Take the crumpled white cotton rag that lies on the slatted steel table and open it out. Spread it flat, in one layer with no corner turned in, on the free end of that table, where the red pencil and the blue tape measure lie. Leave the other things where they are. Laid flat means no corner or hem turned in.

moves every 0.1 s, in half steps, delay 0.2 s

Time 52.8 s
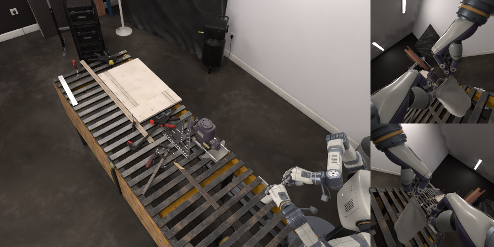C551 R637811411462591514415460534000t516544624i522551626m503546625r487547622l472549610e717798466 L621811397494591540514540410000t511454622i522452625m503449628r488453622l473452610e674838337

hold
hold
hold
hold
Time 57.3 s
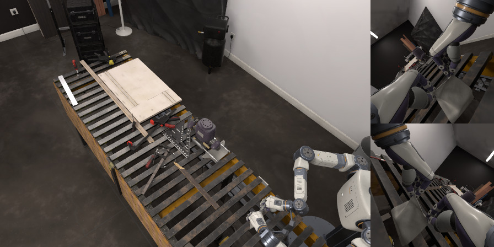C551 R629892411468594512412466534000t516544624i522551626m503546625r487547622l472549610e692847475 L613892396492594533521534408000t511454622i522452625m503449628r488453622l473452610e683887319

R470542543 L468538542
R471536541498500499500 L469534540
R473532538 L473530538499500502500
R475524534 L475524534
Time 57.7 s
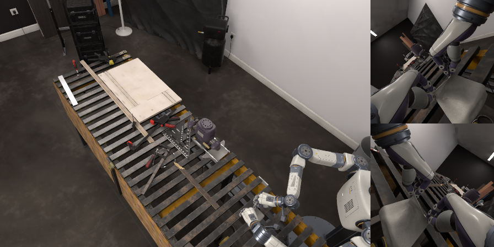C551 R622901419469594511412467533000t516544624i522551626m503546625r487547622l472549610e693850481 L606901405493594532522533408000t511454622i522452625m503449628r488453622l473452610e679889328

R478518531 L478518529
R483512523 L483510523
R490508515 L490506515
L494504506
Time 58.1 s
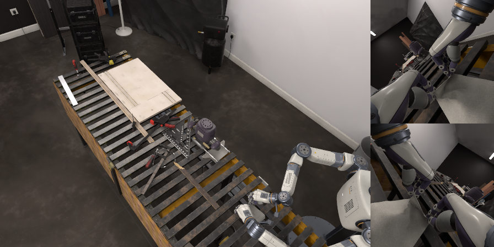C551 R617905427469595511412467533000t516544624i522551626m503546625r487547622l472549610e693853485 L601905412492595532522532408000t511454622i522452625m503449628r488453622l473452610e676889336

hold
hold
hold
R499500502
hold
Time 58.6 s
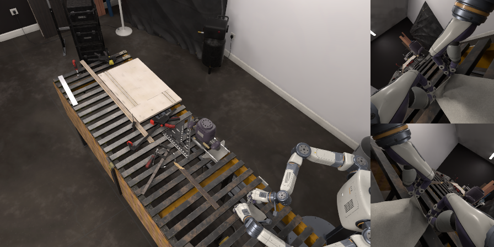C551 R616906428469594511412467533000t516544624i522551626m503546625r487547622l472549610e693854486 L600906413492595532522533408000t511454622i522452625m503449628r488453622l473452610e676889339

hold
R500500500
hold
Rt505540475i496474486
Rt504534480i497478489m502492495r500502500l500502500 L499500502500502500500t509468481i496520489m503514491r500498500l499497500
R499502502501498498500t501513493i498493496m501504498r500508500l499508501 L498500504500506500500t506489494i498502498m502501497r500492500l499493500
Rt500489500i499510499m501517501r500520502l499514500 L496500503501508498500t504512501i500487500m501490498r499480502l498481501
R498500504502498501500t500483501i500515501m501520503r500517500l500515500 Lt504520502i500483501m502487499r499487500l500485500
Rt501480502i500514499m501517501 L497498501502502501500t505524503i499482500m502488498r500492499l501491499
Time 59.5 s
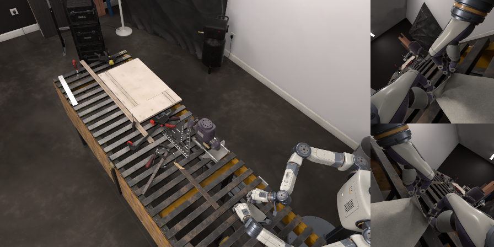C551 R616906428470595511411468532000t515544623i521553626m503549624r487552622l471554610e694854487 L600906414493595532519533407000t511453622i522450625m502446627r488448622l472447610e675888339

R502496501501500503500t500488501i500508500m501507500r500504499l501507499 L498496499504500502500t502515502i499490500r501496499l501495499
R503496499500500504500t500496500i500501499m500501499 Lt500504501i499498500m501498500
R500496500502500505500t500501500 L501496498503500499500t499499500r500497500
R500498500
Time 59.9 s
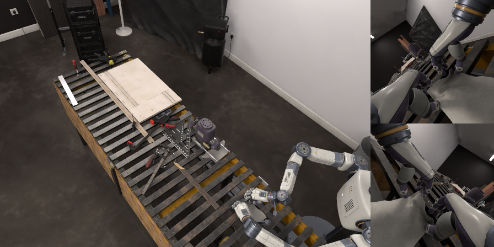C551 R616906428468594512411466532027t515526624i521567625m504568626r487566622l472568609e694854487 L600906414493594534518534408028t516475624i521432625m504433625r487435622l472433609e675888341

L498498499504500502500t500498500
R500496504501500503500 L496496503504500502500
R496492512502500505500 L492492507506500501500
R490488518502500508500 L487488516507500499500
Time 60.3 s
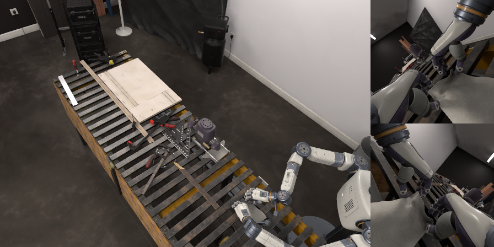C551 R616905428466593512412464532024t515527624i521566625m504567626r487567622l472569609e694853487 L599905414493593536518536409025t515473624i521433626m504434626r487433622l472431609e675888340

R487486525502500508500 L480486521508500502500
R488474526503502506500 L481474519506498501500
R496458520501506503500 L484460509504494502500
R508436507498510499500 L491436495500492500500
